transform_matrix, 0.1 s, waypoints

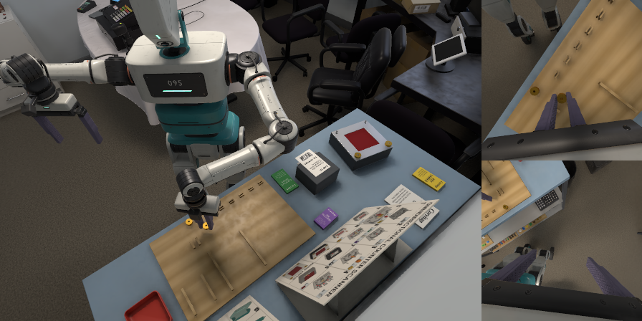R 329 -305 306, 0 0 -100, -1 -100 0, 128. L 498 101 57, 0 0 -100, 10 100 0, 23. Base. Camera 909 315 930, -62 -10 -78, -7 99 -7
right matrix: 1.000 -0.009 0.002 0.329 -0.009 -1.000 -0.003 -0.305 0.003 0.003 -1.000 0.306; gripper: 0.128
left matrix: -0.995 0.096 -0.002 0.498 0.096 0.995 0.002 0.101 0.002 0.001 -1.000 0.057; gripper: 0.023
base: 0.000 0.000 0.000

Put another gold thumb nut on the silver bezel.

right matrix: 1.000 0.000 0.000 0.330 0.000 -1.000 0.000 -0.303 0.000 0.000 -1.000 0.306
left matrix: -0.995 0.100 -0.001 0.498 0.100 0.995 0.000 0.103 0.001 0.000 -1.000 0.057; gripper: 0.011
base: 0.000 0.000 0.064
